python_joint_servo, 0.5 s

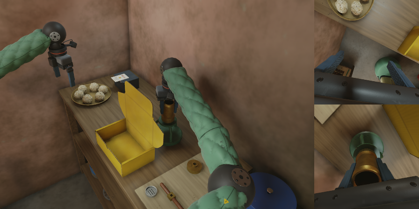R joints 86 2 -75 65 80 -101 10, 886 198 149, 0 0 -100, -79 61 0, 49. L joints 59 77 -35 107 90 -115 26, 641 602 248, 0 0 -100, 0 -100 0, 110. Torso joints 533. Base. Camera 208 -313 804, 61 52 -59, 66 -75 3
right.servo_j([1.498, 0.033, -1.310, 1.142, 1.388, -1.761, 0.168])
right.gripper.move(0.049)
left.servo_j([1.025, 1.341, -0.613, 1.862, 1.568, -2.005, 0.461])
left.gripper.move(0.110)
torso.move(0.533)
base.move(0.000, 0.000, 0.000)

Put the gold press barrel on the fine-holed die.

right.servo_j([1.477, 0.020, -1.265, 1.136, 1.344, -1.799, 1.263])
right.gripper.move(0.039)
left.servo_j([1.031, 1.338, -0.611, 1.860, 1.569, -2.013, 0.461])
torso.move(0.529)
